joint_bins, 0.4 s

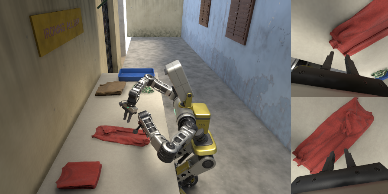R joints 116 17 -98 93 -79 79 27, 464 4 115, 27 10 -96, 73 -67 14, 30. L joints 109 61 -90 128 -60 76 100, 317 132 91, -6 -41 -91, 56 -77 31, 36. Torso joints 232. Base. Camera 286 1227 923, 3 -89 -45, -100 -3 -1

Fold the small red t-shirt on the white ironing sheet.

131 143 137 175 129 123 134 69 134 131 125 133 121 129 168 94 128 128 128 128
